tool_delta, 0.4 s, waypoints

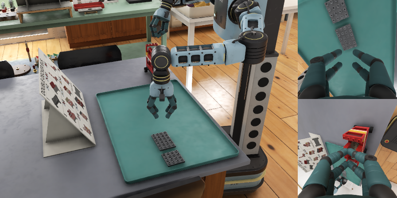R 20 537 1511, -36 85 -40, 84 48 26, 0, tips 19 -4 131, 19 6 131, -19 7 131, -19 -4 131. L 29 630 933, 1 100 1, -100 1 2, 24, tips 18 20 131, 19 -20 131, -19 -21 131, -19 20 131. Base. Camera 1510, -2 52 85, 100 3 0

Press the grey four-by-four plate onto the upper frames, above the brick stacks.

R596489479468495510557t500464501i500535502m500536501r500463501 L600468519499501464501t500500500i500501500m500500500r500499500 B500500500
